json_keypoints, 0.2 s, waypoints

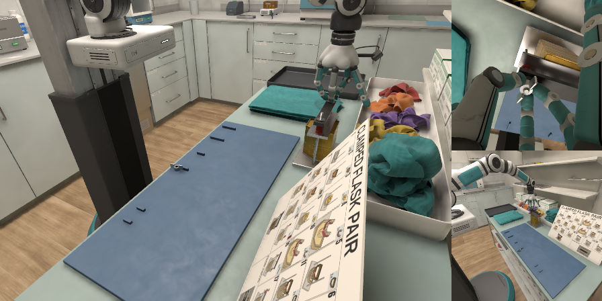R 762 72 182, 0 0 -100, -68 -73 0, 15, tips 0 -15 146, 97 -31 142, 10 11 146, -9 13 147, -100 -33 140. Base. Camera 739 -759 496, -31 78 -54, 94 35 -4
{"arm": {"points": [762.2, 72.8, 302.2, 774.3, 85.2, 182.2, 750.5, 59.5, 182.3], "thumb": [0.0, -15.2, 146.0], "index": [97.0, -31.4, 141.9], "middle": [10.2, 11.3, 146.3], "ring": [-8.8, 13.4, 146.7], "little": [-99.5, -32.5, 140.2]}, "base": [0.0, 0.0, 0.000]}

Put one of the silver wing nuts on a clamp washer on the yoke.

{"arm": {"points": [762.7, 73.8, 303.6, 775.0, 86.3, 183.5, 750.1, 60.0, 183.7], "thumb": [0.0, -15.3, 145.9], "index": [97.1, -32.1, 141.6], "middle": [9.8, 12.0, 146.2], "ring": [-9.7, 13.2, 146.5], "little": [-99.8, -32.7, 140.4]}}
